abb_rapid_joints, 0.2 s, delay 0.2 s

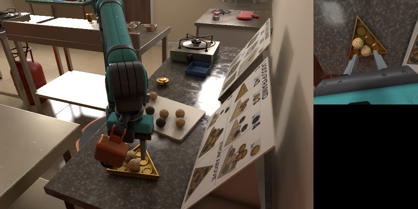R joints 1 1 104 0 75 23, 659 -7 67, 0 0 -100, 40 92 0, 45. Camera 1147 -57 528, -82 20 -53, 25 97 -2
MoveAbsJ [0.7,0.9,104.4,0.0,74.6,22.8], vmax, fine, tool0;
g_MoveTo 44.5;

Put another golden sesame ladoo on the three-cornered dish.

MoveAbsJ [0.4,-0.1,104.9,0.0,75.2,24.3], vmax, fine, tool0;
